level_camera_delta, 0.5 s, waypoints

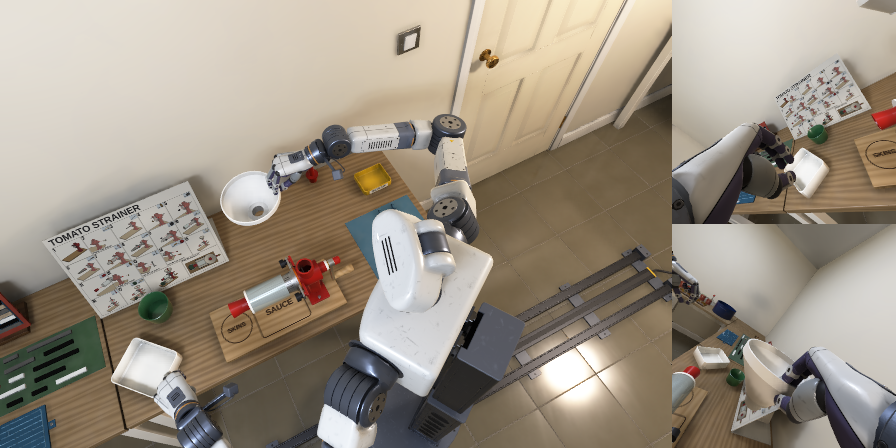R -249 1045 736, -52 83 -19, -79 -56 -25, 0, tips 14 37 124, 22 48 125, 5 49 124, -10 42 56, -22 42 51. L -470 1149 225, -27 93 26, 67 37 -64, 8, tips 15 -35 125, 24 -58 125, 7 -58 125, -10 -40 66, -22 -39 60. Base. Camera 2270, -6 86 51, 100 7 0

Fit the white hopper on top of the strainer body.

R586557429499464505500t505525489i498490495m501490494r500501500l500500500 L500500500500500500501t500500500i500500500m500499501r500500500l500500500 B500500500
